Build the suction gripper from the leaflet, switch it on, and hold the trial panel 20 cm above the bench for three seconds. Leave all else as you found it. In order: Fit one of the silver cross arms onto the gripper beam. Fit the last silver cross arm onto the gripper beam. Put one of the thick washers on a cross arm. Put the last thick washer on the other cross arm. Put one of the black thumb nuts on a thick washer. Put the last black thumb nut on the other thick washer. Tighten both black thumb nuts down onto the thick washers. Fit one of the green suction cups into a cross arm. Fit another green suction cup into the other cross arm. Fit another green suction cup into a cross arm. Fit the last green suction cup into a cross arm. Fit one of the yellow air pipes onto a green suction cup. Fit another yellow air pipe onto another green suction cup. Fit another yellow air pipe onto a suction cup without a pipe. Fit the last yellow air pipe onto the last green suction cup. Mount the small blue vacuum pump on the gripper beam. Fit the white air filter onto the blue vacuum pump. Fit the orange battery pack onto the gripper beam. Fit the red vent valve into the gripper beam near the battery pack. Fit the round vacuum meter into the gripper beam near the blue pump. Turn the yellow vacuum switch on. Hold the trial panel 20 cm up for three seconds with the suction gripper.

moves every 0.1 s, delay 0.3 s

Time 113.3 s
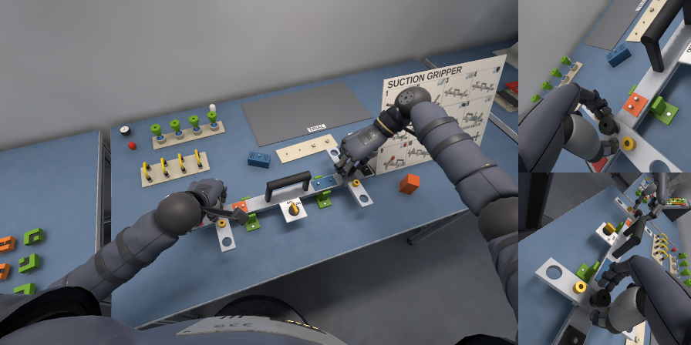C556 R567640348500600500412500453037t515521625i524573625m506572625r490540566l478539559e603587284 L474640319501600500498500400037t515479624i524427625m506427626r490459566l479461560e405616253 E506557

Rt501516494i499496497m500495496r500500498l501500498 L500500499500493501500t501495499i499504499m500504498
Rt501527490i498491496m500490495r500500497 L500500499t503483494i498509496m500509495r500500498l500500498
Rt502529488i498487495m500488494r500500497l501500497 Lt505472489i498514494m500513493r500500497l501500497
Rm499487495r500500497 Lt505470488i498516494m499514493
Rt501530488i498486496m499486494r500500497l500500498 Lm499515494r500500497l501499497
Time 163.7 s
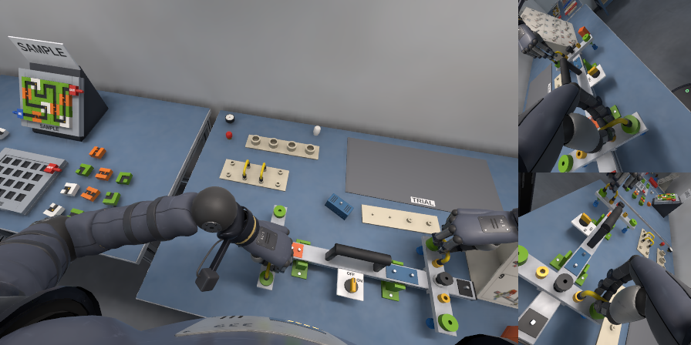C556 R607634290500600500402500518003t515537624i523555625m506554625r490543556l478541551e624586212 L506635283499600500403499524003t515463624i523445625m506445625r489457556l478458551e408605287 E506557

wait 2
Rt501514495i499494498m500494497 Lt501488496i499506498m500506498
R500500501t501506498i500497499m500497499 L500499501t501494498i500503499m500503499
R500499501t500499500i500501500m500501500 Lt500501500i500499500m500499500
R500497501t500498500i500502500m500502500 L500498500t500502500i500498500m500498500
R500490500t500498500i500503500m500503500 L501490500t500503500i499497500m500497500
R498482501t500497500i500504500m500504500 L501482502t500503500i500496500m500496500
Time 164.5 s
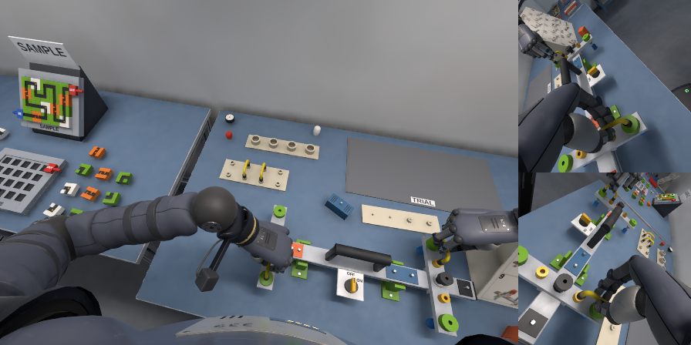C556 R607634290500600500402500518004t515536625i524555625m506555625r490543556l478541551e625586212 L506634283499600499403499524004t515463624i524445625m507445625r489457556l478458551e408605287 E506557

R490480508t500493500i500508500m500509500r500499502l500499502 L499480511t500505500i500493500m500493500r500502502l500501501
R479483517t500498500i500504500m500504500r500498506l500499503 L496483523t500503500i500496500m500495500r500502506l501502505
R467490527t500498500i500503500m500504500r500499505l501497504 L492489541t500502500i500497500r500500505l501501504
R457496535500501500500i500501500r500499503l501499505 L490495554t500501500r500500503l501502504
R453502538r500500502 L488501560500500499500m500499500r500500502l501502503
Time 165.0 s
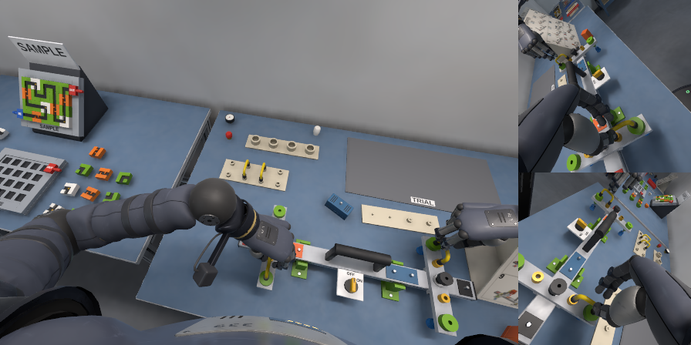C556 R606628292500600500402500518014t515531625i524561625m506561625r490543556l478541552e626585214 L506628285499600500403499524014t515468624i523439625m507439625r489458556l478459551e409603290 E506557

R453507539501502500500r500500502l500500503 L487505560r500500502l501501503
R453509539r500500502e478530544 L487508559r500500502
R453509539501502501500r500500502l500500502e472530545 L489511558r500500502
R451509540r500500502 L490512558r500500502l500500501
R450509541r500500502 L491512558l500500501
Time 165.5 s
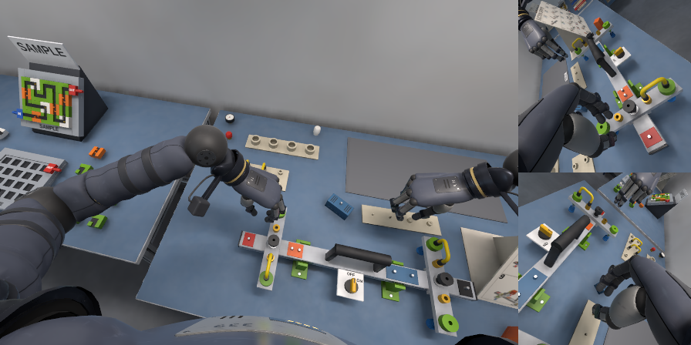C557 R585627309501600499402501519019t515530625i524564625m506564625r490541562l479539558e625590232 L502626311499600499403499524019t515470624i523436625m507436625r490459563l479462557e406595297 E506557

R450508541501501500500 L490514557501499499500i500499500r500501501
R450509540501502500500r500499501 L489517554r500501501
R450511539501502500500 L488521550
R450513538 L489525543
R453513537501501501500 L493525529
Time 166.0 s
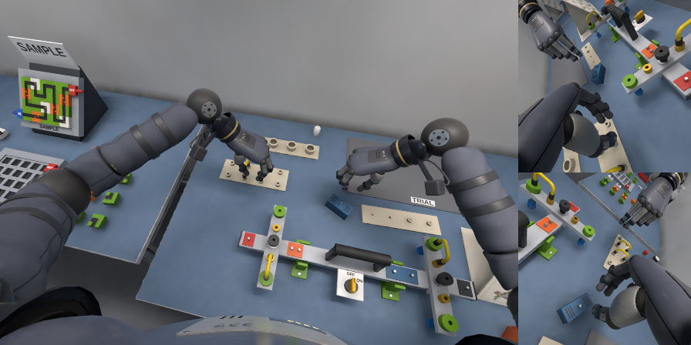C557 R559631331500600499402500521020t515530625i524564625m506564625r490541565l478539560e609602257 L496633342500600499403500524020t515470624i523436625m507435625r490459565l479461559e412592304 E506557

R458512534 L497521514
R468509526501501500500 L499512504
R479506518
R490503509
hold
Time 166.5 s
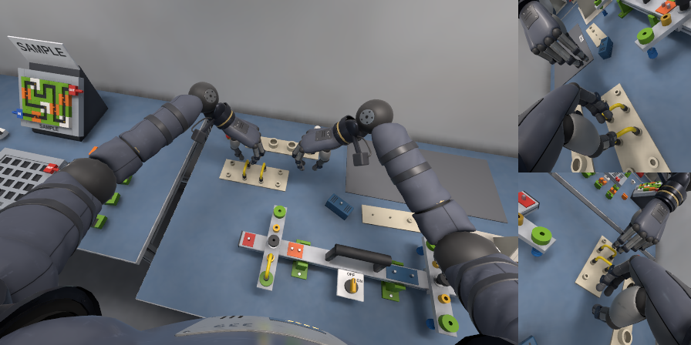C557 R534638351500600499403500523020t515530625i524564625m506564625r490540566l478539560e589604277 L492644361501600499403501523020t515470624i523435625m507435625r490460566l479461559e422591308 E506557

hold
hold
L499506500
L498511500
L498513500
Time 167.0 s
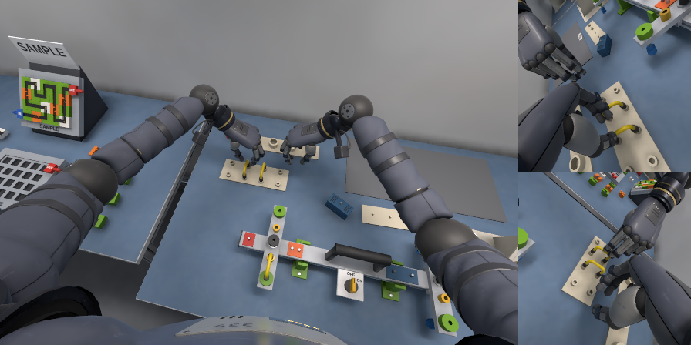C556 R529639356500600500403500524020t515530625i524564625m506564625r490540566l478539560e584603282 L492646362500600500403500523020t515470624i523435625m507435625r490460566l479461559e423592308 E506557

L499512501
L499508501
hold
hold
L500501500
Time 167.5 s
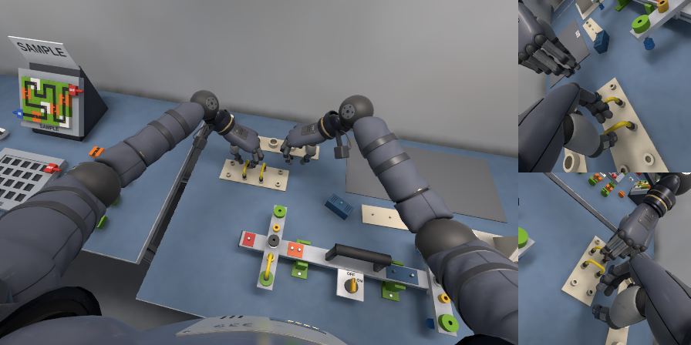C556 R529639356500600500403500524020t515530625i524564625m506564625r490540566l478539560e584603282 L492651362500600500403500523020t515470624i523435625m507435625r490460566l479461559e424593308 E506557

L500502500
L500503500
L500504500
L500503500
hold
hold
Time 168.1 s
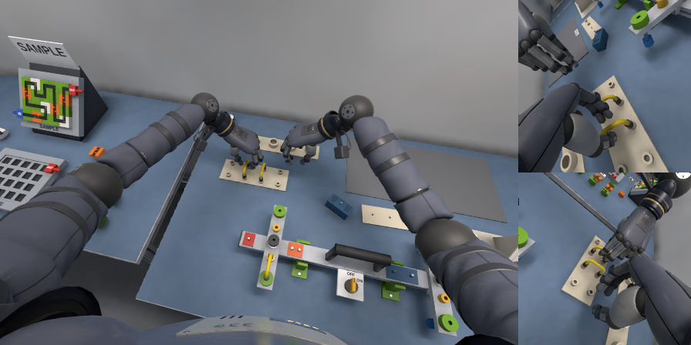C556 R529639356500600500403500524020t515530625i524564625m506564625r490540566l478539560e584603282 L491652362500600500403500523020t515470624i523435625m507435625r490460566l479461559e424593308 E506557

Lt500497500i500503500m500504500
Lt500496500i500504500m500505500
L500500500t500496500i500504500m500505500
Lt500496500i500504500m500505500
Lt500497500i500504500m500505500
Lt500497500i500504500m500505500
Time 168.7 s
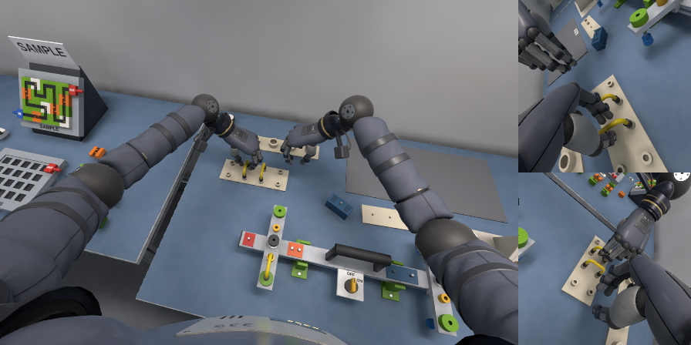C556 R529639356500600500403500524020t515530625i524564625m506564625r490540566l478539560e584603282 L491653362500600500403500523015t515468624i523438625m507439625r490460566l479461559e425594308 E506557

Lt500496500i500505500m500506500
Lt500501500i500505500m499500499
Lt500499500i500502500m499502499
Lt500492498i500502499m499504498
Lt501486496i499503498m500507498r500500497l501499498
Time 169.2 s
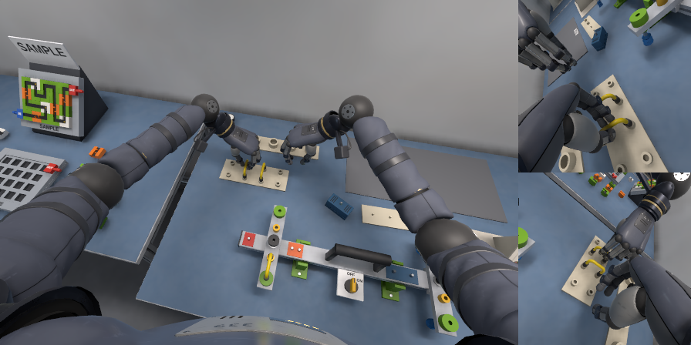C556 R529639356500600500403500524020t515530625i524564625m506564625r490540566l478539560e584603282 L491653362500600500403500523006t515465625i523444626m507445626r490460566l479461559e425594308 E506557

Lt502483494i499505497m500508496
Li498506497r500500497l501500497
L500499500t501485495i499507498m499509496r500500497l500500498
L500493500l500500498
R498499501 L500487500r500500497l500500498
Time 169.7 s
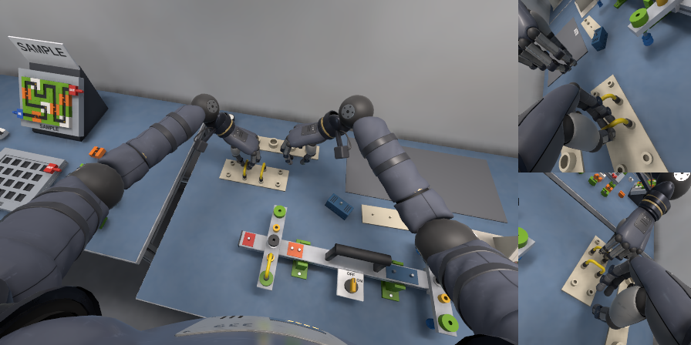C556 R529639356500600500403500524020t515530625i524564625m506564625r490540566l478539560e584603282 L491653362500600500403500523004t515463624i524445625m507446626r490460564l479461557e425594308 E506557

R490499501 L497482496
R480499501 L492481489r500499497l501499498
R467499502 L482484476
R458500504 L473489465
R456504504 L468494460r500499498l500499498
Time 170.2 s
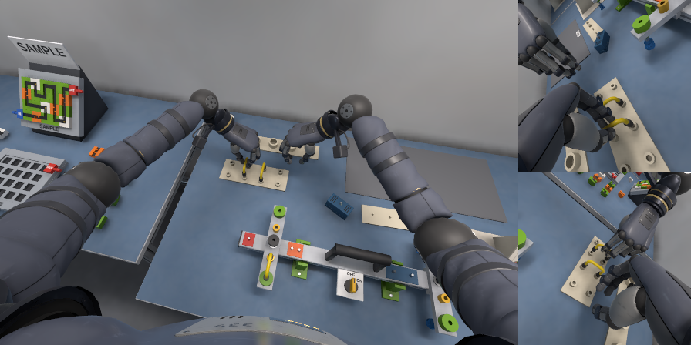C556 R527639356500600500403500524020t515530625i524564625m506564625r490540566l478539560e583603283 L491648362500600500403500523003t515464624i524445625m507446626r490460560l479461554e422593308 E506557

R462509504 L469497460e458497472
R476513503 L477500468
R490515502 L486500478499500500500r500499499l500499499
R498511501 L494500489
hold
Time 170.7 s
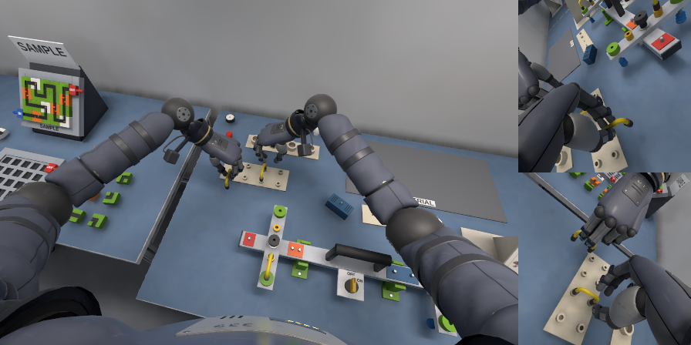C556 R508641358500600500403500524020t515530625i524564625m506564625r490540566l478539560e571603288 L478643345500600501403500523003t515464624i524445625m507446626r490459557l479459551e403593296 E506557

L500500500499500500500
hold
hold
R500500500
R500503500
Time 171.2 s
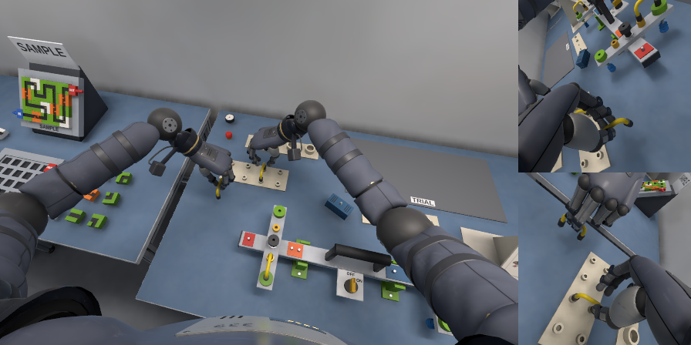C556 R505645359500600500403500524020t515530625i524564625m506564625r490540566l478539560e567603288 L474643339500600500403500523003t515464624i524445625m507446626r490458556l478458550e396592291 E506557

R499509500
R498513500
R497513500
R498510500
hold
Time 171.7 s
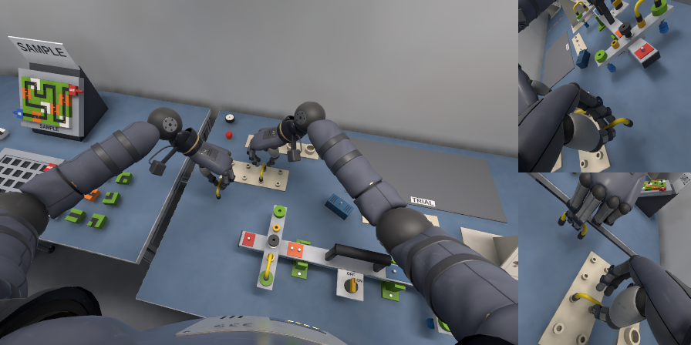C556 R505647359500600500403500524020t515530625i524564625m506564625r490540566l478539560e567604288 L474643339500600499403500523003t515464624i524445625m507446626r490458556l478458550e397592292 E506557

hold
hold
hold
R500501500 Lt502485495m499509495r499499500
R500503500
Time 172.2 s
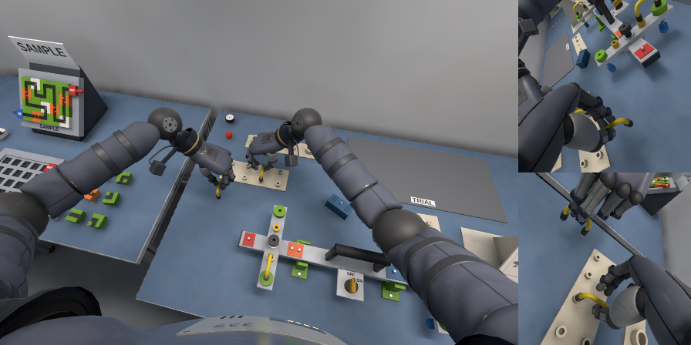C556 R504651359500600500403500524020t515530625i524564625m506564625r490540566l478539560e566604287 L474643339500600499403500523003t515464624i524445625m507446626r490458556l478458550e397592292 E506557

R499504500
R500505500
hold
hold
R500500500
Rt500506500i500495500m500495500
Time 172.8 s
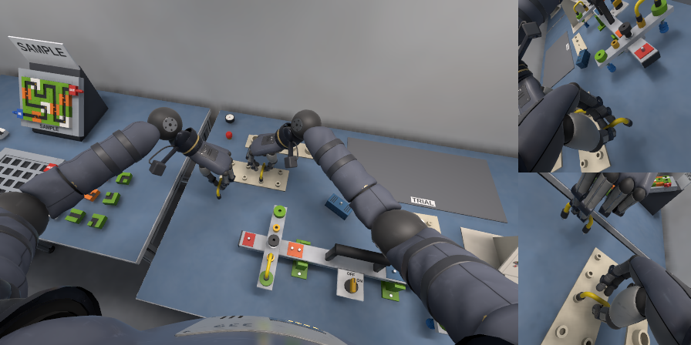C556 R504653359500600500403500524020t515530625i524564625m506564625r490540566l478539560e565604287 L474643339500600499403500523003t516464625i524445625m507446625r490457556l478458550e397592292 E506557

hold
Rt500506500i500495500m500495500
Rt500505500i500495500m500495500
Rt500505500i500495500m500495500
Ri500494500m500495500
Rt500505498i499498499m500499499
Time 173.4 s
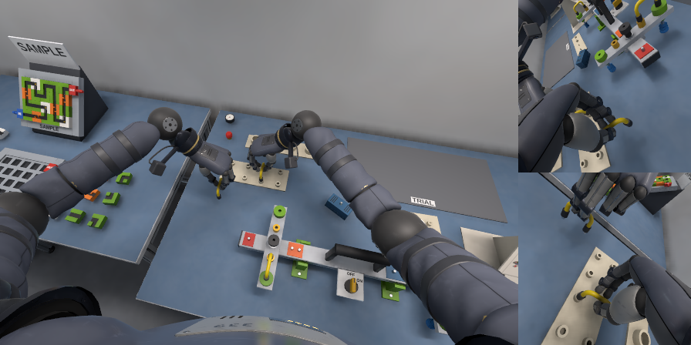C556 R504653359500600500403500524008t515536625i524559626m506559625r490540566l478539560e565605287 L474643339500600499403500523003t516464625i524445625m507446625r490457556l478458550e397592292 E506557

Rt501511496i499497498m500497498r500500498l500500498
Rt501516494i498495497m500495496r500500497l501500497
Rt502516494i499493497m500493496r500500497
Ri499492497r500500497l501501497
R500497499t501514495r500500497 L500494500
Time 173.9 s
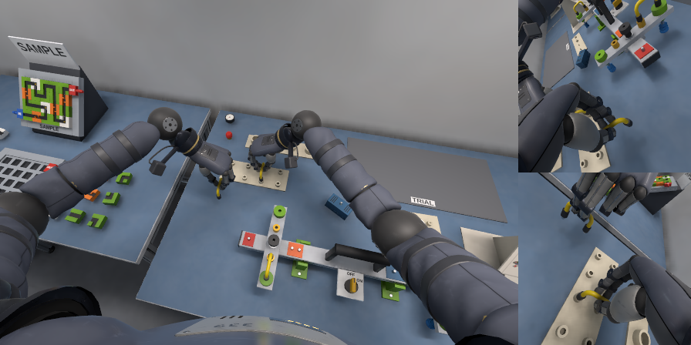C556 R504653359500600500403500524004t515538625i524557626m506557626r490540565l478539559e565604287 L474643339500600499403500523003t516464625i524445625m507446625r490457556l478458550e397592292 E506557

R500491499r500500497l500500498 L499484500
R502485498r500500497l500500498 L499478501
R505481497500499500500 L501478500
R514481492499498500500r500501497l500501498 L501483500
R527482484499496500500
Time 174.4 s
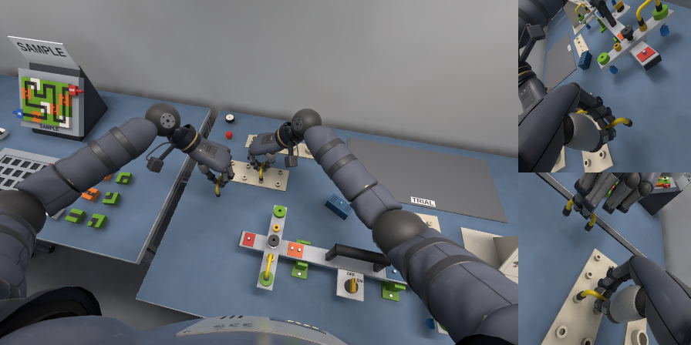C557 R504651359500600500403500524003t515539624i524556625m507557625r490540560l479540555e566604287 L473639339500600500403500523003t516464625i524445625m507446625r490457556l478458550e396591292 E506557

R536487477500495500500 L500498499
R539491474500495500500t502514495r499501499l500501499
R535495478499496500500
R527499485
R516501492499499500500m499493497r500502499l500500499
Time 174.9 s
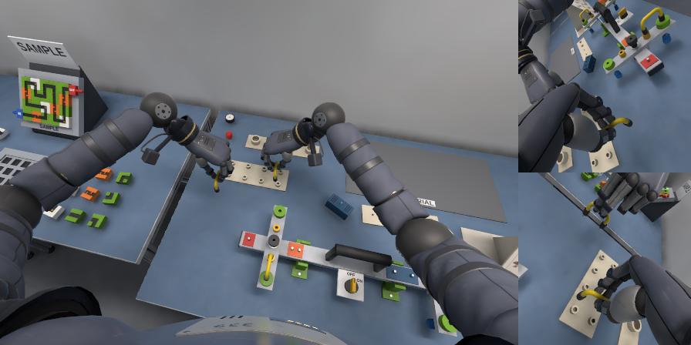C557 R516642351500600501402500518003t515539624i524556625m507557625r490541557l479541552e576605283 L474633339500600499403500523003t516464625i524445625m507446625r490457556l478458550e395589293 E506557

hold
hold
R500500500 L500500500
hold
B496500495
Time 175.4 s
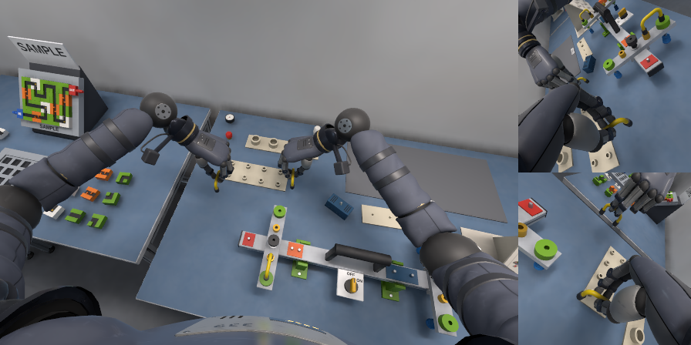C556 R526641346500600500401500515003t516539624i524556625m506557625r490543556l478542551e586607277 L474633339500600499403500523003t516464625i524445625m507447625r490457556l478458550e395589293 E506557

B486500481
R501499498 L501499499 B472501463
B460502448
R503497494 L503497494 B455502443
B457502446
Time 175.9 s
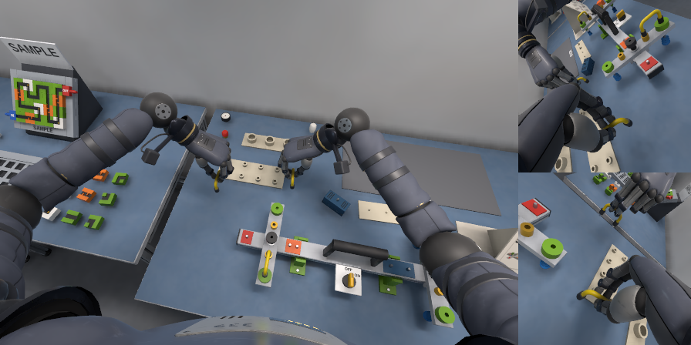C557 R526642345500600499401500515003t516539624i524556625m506557625r490543556l478542551e585606278 L474634338500600499403501523003t516464625i524445625m507447625r490457556l478458550e395589291 E506557

B466501456
R497502504500500500500 L497502504 B479501473
hold
R498502504 L498502504
hold
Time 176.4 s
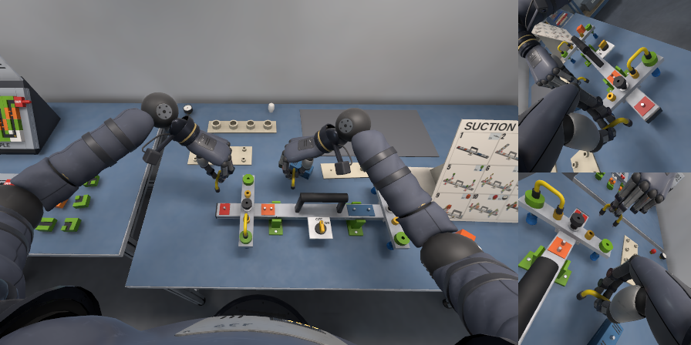C556 R526641346500600500401500515003t516538624i524556625m506557625r490543556l478542551e585607280 L474633340500600500403500523003t516464625i524445625m507447625r490457556l478458550e394589295 E506557

hold
hold
hold
hold
hold
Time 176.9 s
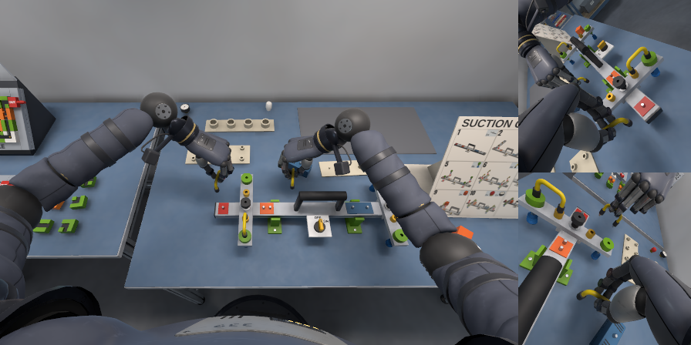C557 R526641345500600500401500515003t516539624i524556625m506557625r490543556l478542551e586607276 L474633339500600499403500523003t516464625i524445625m507447625r490457556l478458550e395589293 E506557

R503490503 L507496500500498500500
R509478503 L515490499500496500500
R525467501500499500500 L525487499500491500500
R541463496500498500500 L533488500500488500500
R552466488500496500500 L534492500500487500500
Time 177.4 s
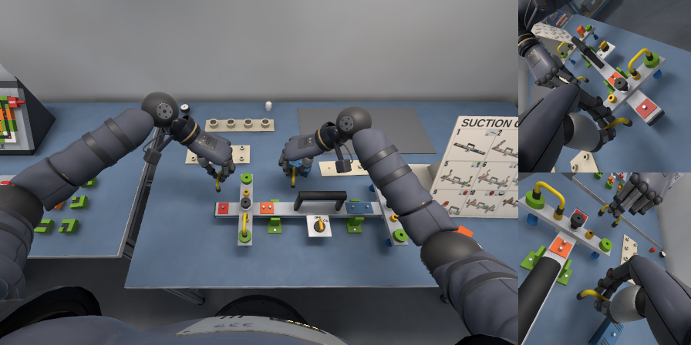C557 R527639346500600500401500515003t516539624i524556625m506557625r490543556l478542551e586606277 L476632339500600499402501521003t516464625i524445625m507447625r490457556l478458550e396589293 E506557

R556472481500496500500 L531497500501489500500
R557479476499496500500 L520504500501493500500
R556485472499496500500 L509509499
R555491469499495500500 L502508499
R554496466499495500500
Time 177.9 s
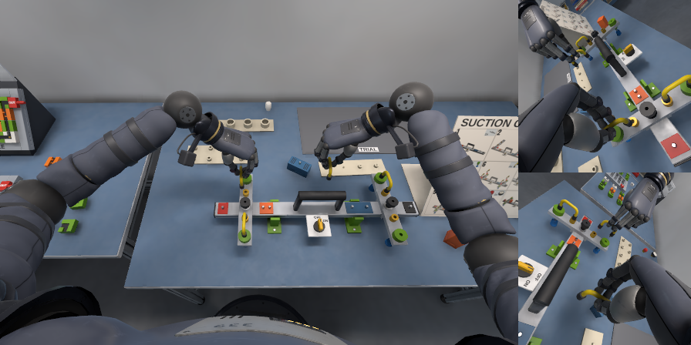C557 R550622340500600501401500510003t516539624i524556625m506557625r490543556l478542551e600600274 L491628339500600500400500502003t516464625i524445625m507447625r490457556l478458550e402591297 E506557

R552501462499496500500 L500500500
R549506459499496500500
R540515458e521490451 Lt500485495i498507497m499508496
R529523459499498500500
R515525471
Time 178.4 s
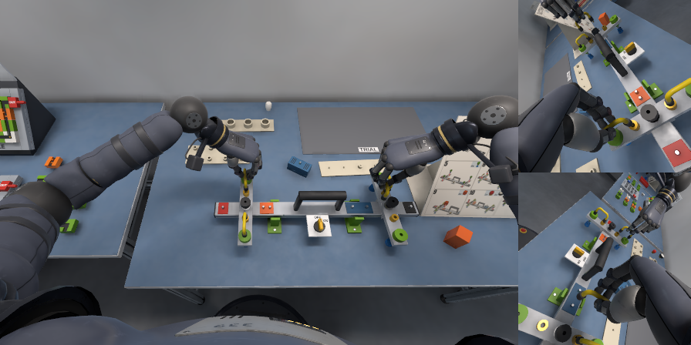C557 R579619322500600500400500503003t516539624i524556625m506557625r490543556l478542551e619593255 L492631339500600500400500501003t516464625i524445625m507447625r490457556l478458550e404593297 E506557

R504521485500499499500
R499513495
hold
hold
hold
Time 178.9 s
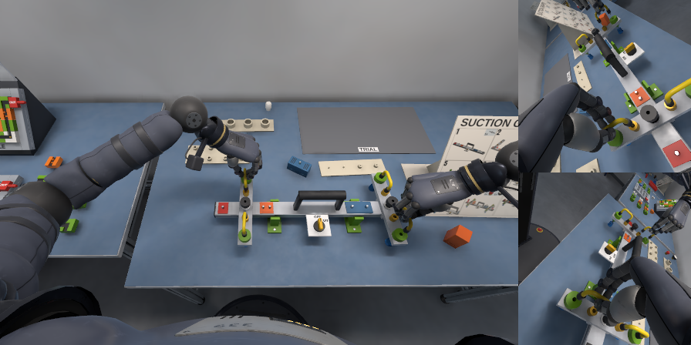C556 R589629307500600500400500500003t516538624i524556625m506557625r490543556l478542551e625590235 L492631339500600500400500501003t516464625i524445625m507446625r490457556l478458550e404593298 E506557

hold
hold
hold
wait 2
R502502500500501504500 L501502500499503500500
R504505500501502507500 L501504500499506501500
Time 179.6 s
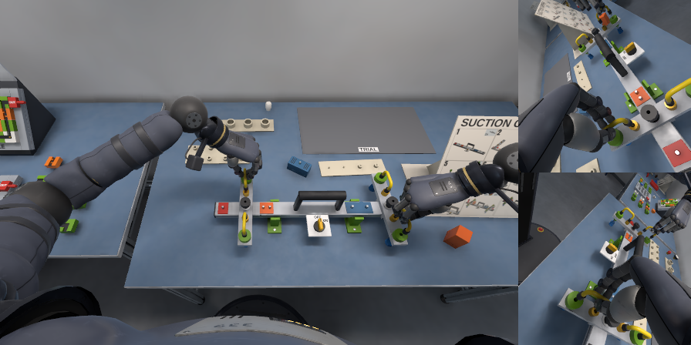C556 R589630307500600500400500500003t516538624i524556625m506557625r490543556l478542551e625590234 L492631339500600500400500501003t516464625i524445625m507446625r490457556l478458550e404593297 E506557

R504504500 L501503500499505501500
R502501500501500502500
hold
hold
hold
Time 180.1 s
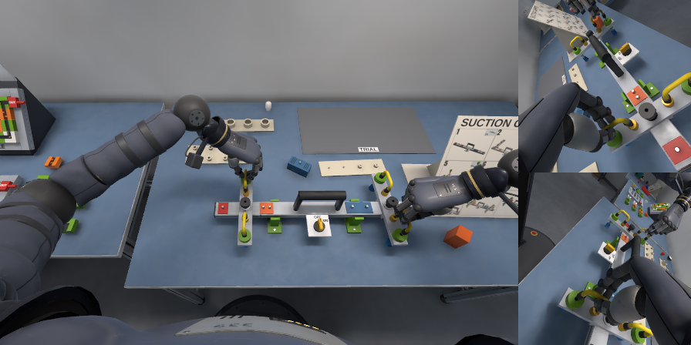C556 R589631307494600501400494501003t516538624i524556625m506557625r490543556l478542551e624591233 L493632339499600499400499507003t516464625i524445625m507446625r490457556l478458550e405593298 E506557

hold
hold
L499500499
hold
hold
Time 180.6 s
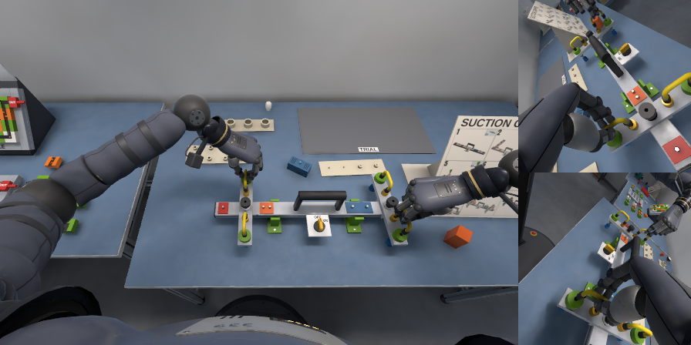C556 R589631307493600501400493501003t516538624i524556625m506557625r490543556l478542551e624591233 L493632339499600499400499507003t516464625i524445625m507446625r490457556l478458550e406593299 E506557

L500500500
hold
R500501500500501499500 L501501500500501500500
R500501499499502499500
R500501499499502499500 L501502500501501499500
R500503500 L500503500
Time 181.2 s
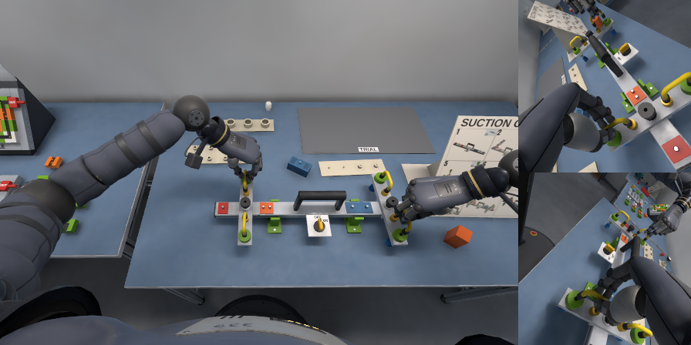C556 R589631307493600501400493501003t516538624i524556625m506557625r490543556l478542551e624591233 L492632339499600499400499507003t516464625i524445625m507446625r490457556l478458550e405593298 E506557

R500504500 L499504500
R500504500 L500503500
R500504500 L500503500
R500505500 L500503499
R500505500 L500504499
